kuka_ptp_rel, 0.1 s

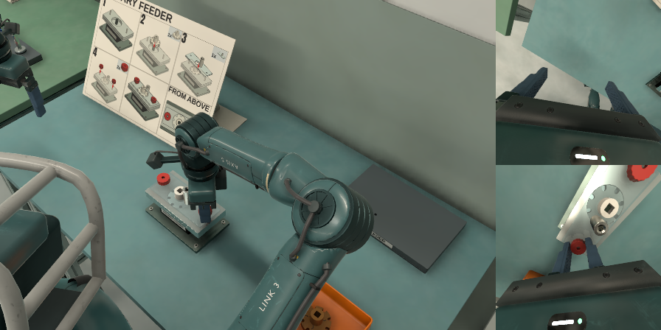R joints 132 21 -119 101 -53 75 129, 416 -63 85, 0 0 -100, 90 43 0, 27. L joints -31 133 36 77 126 -95 13, 472 396 179, 0 0 -100, 0 -100 0, 110. Torso joints 256. Base. Camera -117 -350 874, 63 23 -74, 35 -94 0

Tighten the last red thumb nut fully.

R: PTP_REL {A1 0.69, A2 -0.29, A3 -0.87, A4 0.06, A5 0.73, A6 -0.61, A7 5.37}
R: GRIP(40.5)
L: PTP_REL {A1 0.05, A2 -0.03, A3 0.00, A4 0.05, A5 -0.01, A6 -0.01, A7 0.02}
